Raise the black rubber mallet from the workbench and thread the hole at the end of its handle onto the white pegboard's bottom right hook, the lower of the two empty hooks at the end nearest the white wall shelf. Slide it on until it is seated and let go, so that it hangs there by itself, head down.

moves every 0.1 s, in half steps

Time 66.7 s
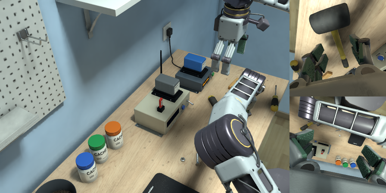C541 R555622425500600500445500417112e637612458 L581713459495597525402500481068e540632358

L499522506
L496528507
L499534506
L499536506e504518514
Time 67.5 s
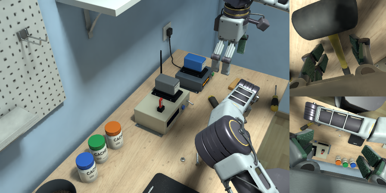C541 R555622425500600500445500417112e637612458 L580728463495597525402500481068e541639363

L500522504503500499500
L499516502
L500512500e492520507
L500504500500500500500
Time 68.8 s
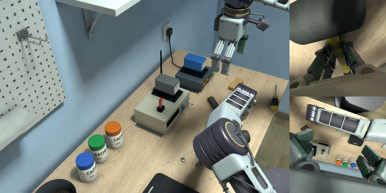C541 R555622425500600500445500417112e637612458 L580733465495597526402500481022e540642365

hold
hold
L500492496
L500484496
L500472496
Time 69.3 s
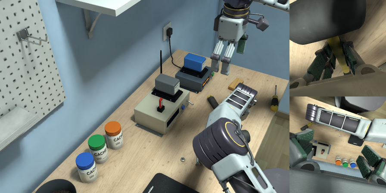C541 R555622426500600500445500417112e637612458 L579732464495597526402500481022e540642365

L498464495
L500454491
L498448487
L495450484
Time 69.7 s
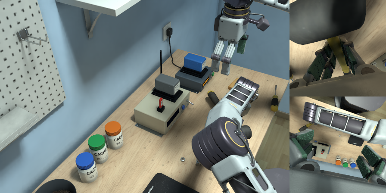C541 R555622425500600500445500417112e637612458 L579723463495596526402500481022e539638362

L493456480
L490462481
L492466482
L495474484
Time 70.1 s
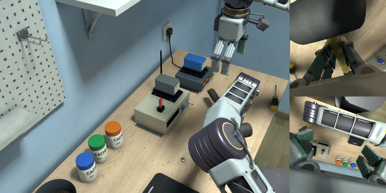C541 R555622425500600500445500417112e637612458 L577716459496596526402501481022e536634358

L496480486
hold
hold
hold
L500494496
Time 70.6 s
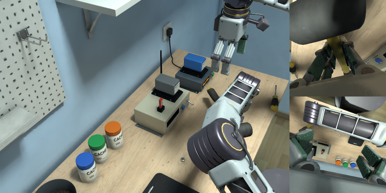C541 R555622425500600500445500417112e637612458 L577715459495596526402500481022e536633356

L499494493
L495494488
L490492481499498502500
L483490470500494500500e488486480
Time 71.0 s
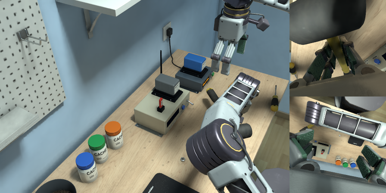C541 R555622425500600500445500417112e637612458 L576715457495596526402500480022e535632355

L475488458498494499500e483480470
L468486450498492499500e475482463
L464484445500492500500
L462482442500490500500
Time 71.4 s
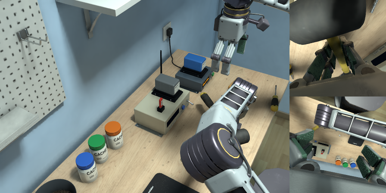C541 R555622425500600500445500417112e637612458 L570714449494596526403500475022e529627346

L462480442499490502500
L462480442499490502500
L461482443500490500500e478480449
L460480445500490500500
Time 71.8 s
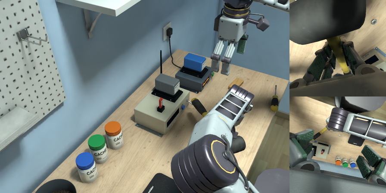C541 R555622425500600500445500417112e637612458 L560710435491596527405500468022e524622334

L462476446500490500500
L462476446499488502500
L462474446499488502500
L462474446502488501500e488488440
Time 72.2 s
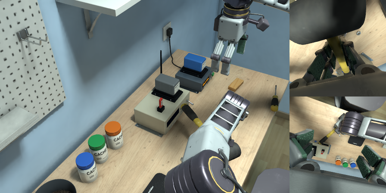C541 R555622425500600500445500417112e637612458 L553707425488596527408500461022e520619321

L461472448502488501500e490488440
L461472448502488501500e490492441
L460472450499488502500e490496441
R499500497496502500500 L458474449501486503500e490498441
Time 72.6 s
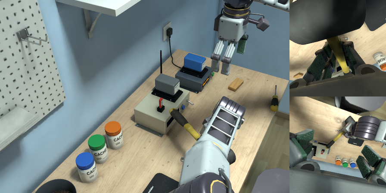C541 R555622425500600500445500417112e637612458 L544702414485595528412500453022e518617307

R499502497491504500500 L459472451502486501500e492500441
R500504500484508500500 L457470455503486502500e494500441
R499506502479510500500 L454472456503486504500e496502445
R495508504475514500500 L453470457503486504500e498502446
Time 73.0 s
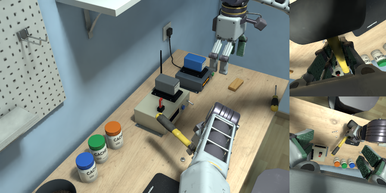C541 R554623425500600491441493419112e638614461 L535697404481594528417500444022e517616293

R494508506470516499500 L452470459503486504500e499506449
R492510507467516497500 L453468462503486504500e501506450
R489508508466514499500 L453466462504486505500e501506453
R487508507468514500500 L453464465504486505500e502506455
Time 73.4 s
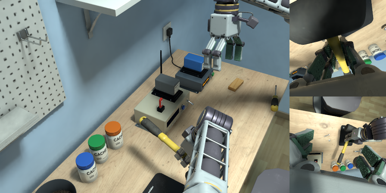C541 R552626427499594466432475432112e639620467 L523691395475592529424500435022e518618281

R486508508468516500500 L452462466504486505500e503508458
R482508511469516498500 L449460469504486505500e497516461
R481506513469516498500 L449458471504486505500e485530466
R479506513466516499500 L450456474503486506500e486526472
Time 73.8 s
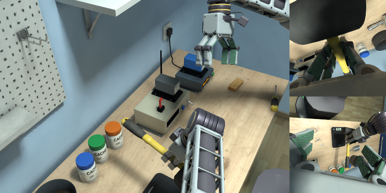C541 R548628430494584445424461448112e640626472 L512683388469590530431500427022e517621272

R479508513466516499500 L453454478505488507500e498514476
R479506516468516500500 L459446486507490508500e506500481
R479506516468516500500 L465440492505492507500e507496488
R477504517469516498500 L470436497505494507500e506494497
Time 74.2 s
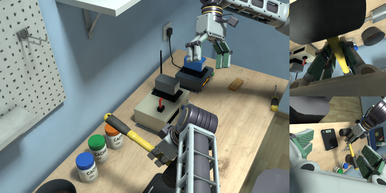C541 R542630433487568428419451469112e642633477 L502673385461587531437500422022e517623267

R474506518469516498500 L471434502505496507500e506492501
R472504517468516500500 L470434504505496507500e507490504
R473504515468516500500 L472432505505496507500e498498508
R472502517468516500500 L474432506505496507500e489506512
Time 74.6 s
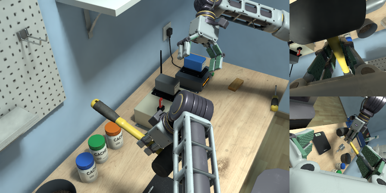C541 R536632437478549416416447491112e643640481 L495660386456583533439499420022e518622267

R471500516468516500500 L476434505505496507500
R470500517468516500500 L478434506505498507500
R470502517468514500500 L480432507505498507500
R466502520468516500500 L479430504506498506500
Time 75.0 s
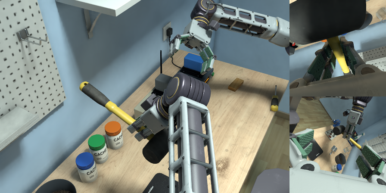C541 R529632441469528409415448513112e643647484 L490646388451580535441499419022e518621269

R460502521467516497500 L479430504504498505500e508484514
R459500520469516498500 L482430504503498506500e512482516
R456500521468516500500 L484430505505498507500e511482518
R452500524468516500500 L485430506505498507500e508484518
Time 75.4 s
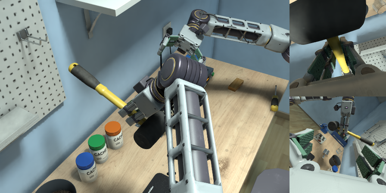C541 R520633447458506409418455535112e641653486 L485632389447577537442499418022e521618272

R450502524468516500500 L487430507503498506500e508484523
R446502527468518500500 L487430507503498506500e510484524
R443500528466518499500 L489432508503500506500e510484524
R440498528466516499500 L489438508503500506500e508486523
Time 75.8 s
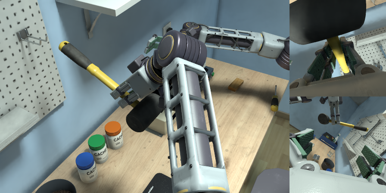C541 R507634453447485416423467554112e637659486 L481618391443573538443499418022e523614276

R438500529468516500500 L492450507504500505500e506490522
R435502530469516498500 L494460503
R434500532469516498500e454528492 L496470500503498504500
R434498532468518500500e452528491 L497482496
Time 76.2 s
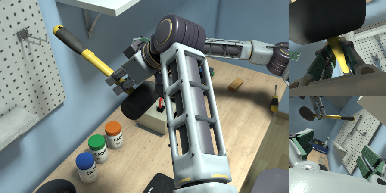C541 R493635460438467428429483569112e628665486 L479610393441571539443499418022e524612279

R435496530468516500500e450528488 L502492497500500500500
R444496526472514500500
R451496523478512499500
R463496516482510499500
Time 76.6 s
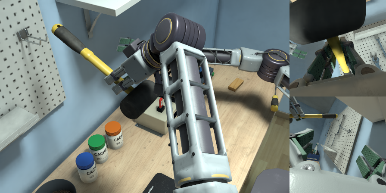C541 R480635467432455443437498577112e619670483 L479610393441571539443499418022e524612279

R476496510488508500500
R491494504
hold
L504494497
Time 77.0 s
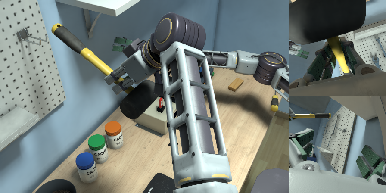C541 R476635468430452448439502579112e616672482 L479609393441571540443499418022e524612279

hold
R502496497
hold
R503496495
R506492494 L504496497
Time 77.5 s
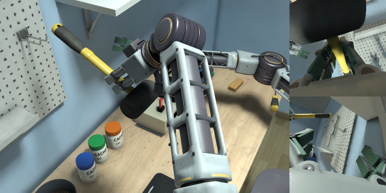C541 R476635468430452448439502579112e616672482 L479609393441571539443499418022e524612279

R505492496
hold
L504494497
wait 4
R502494497e491506495 Le501510510
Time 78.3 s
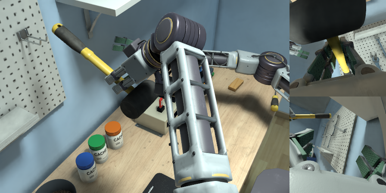C541 R476634468430452448439502579112e616672483 L479609393441571540443499418022e524612279

Re491510495 L504494497e504516514
Re491514495 Le505520516
Re491514495 Le505518516
Re490516494 L502492497e505522519
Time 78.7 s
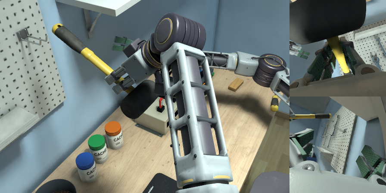C541 R476634468430452448439502579112e616674482 L479609393441571539443499418022e526615281

Re490518494 L504492497502500501500e506526522
Re489520491 L504494497e508530523
R504494497e489520491 Le509530526
Re489522491 Le509530528
